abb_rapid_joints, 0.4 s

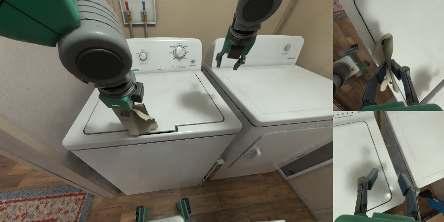R joints 161 22 26 116 -72 -54 -88, 514 -303 1129, 47 -29 -83, -53 -85 0, 48. L joints 170 -7 41 125 -41 -31 153, 384 60 1067, 43 5 -90, 88 -23 41, 3. Torso joints 292. Base. Head -8 44. Camera 123 -14 1299, 71 -10 -70, -14 -99 0
T_ROB_R: MoveAbsJ [161.0,21.5,26.1,115.6,-72.0,-54.0,-87.8], vmax, fine, tool0;
T_ROB_R: g_MoveTo 47.9;
T_ROB_L: MoveAbsJ [169.9,-7.2,41.4,125.4,-41.4,-31.2,152.9], vmax, fine, tool0;
T_ROB_L: g_MoveTo 3.4;
Set_torso [292.0];
Set_base [0.0,0.0,0.0];
Set_head [-8.0,44.0];

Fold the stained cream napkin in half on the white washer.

T_ROB_L: g_MoveTo 0.0;
Set_base [0.1,0.0,0.0];
Set_head [-8.2,44.0];
